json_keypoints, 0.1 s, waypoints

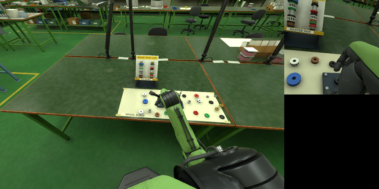R 500 -257 136, 27 20 -94, 70 -71 5, 25, tips 16 19 106, 16 74 107, 6 43 74, -10 40 66. Base. Head -18 48. Camera 125 -25 663, 64 -21 -74, -31 -95 0
{"arm": {"points": [467.9, -280.8, 248.9, 484.5, -241.3, 134.6, 515.8, -273.2, 136.9], "thumb": [16.3, 19.2, 106.3], "index": [16.4, 74.4, 107.3], "middle": [6.1, 43.5, 74.1], "ring": [-9.9, 40.3, 66.0]}, "base": [0.0, 0.0, 0.000], "head": [-0.316, 0.836]}

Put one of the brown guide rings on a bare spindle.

{"arm": {"points": [415.2, -289.4, 137.8, 439.1, -237.7, 29.9, 468.9, -270.7, 29.9], "thumb": [16.4, 18.6, 106.4], "index": [16.3, 74.0, 107.7], "middle": [6.9, 43.4, 74.1], "ring": [-10.1, 40.3, 66.6]}, "head": [-0.314, 0.834]}
